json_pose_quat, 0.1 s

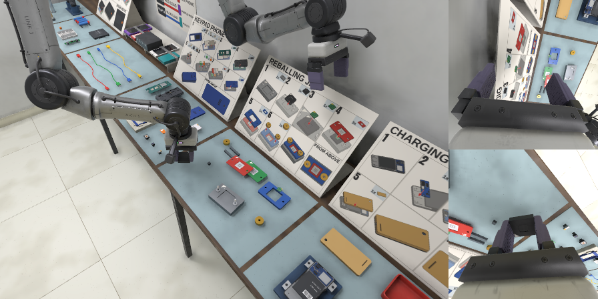R 393 -81 67, 0 0 -100, -64 -77 0, 39. L 617 273 329, 38 0 -93, 0 -100 0, 94. Base. Camera 956 -361 747, -54 43 -73, 62 78 0
{"right": {"position": [0.393, -0.081, 0.067], "rotation": [0.002, -0.941, 0.338, 0.002], "gripper": 0.039}, "left": {"position": [0.617, 0.273, 0.329], "rotation": [0.001, -0.981, 0.001, -0.192], "gripper": 0.094}, "base": [0.000, 0.000, 0.000]}

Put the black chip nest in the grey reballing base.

{"right": {"position": [0.395, -0.077, 0.073], "rotation": [0.001, -0.967, 0.254, 0.002], "gripper": 0.034}}
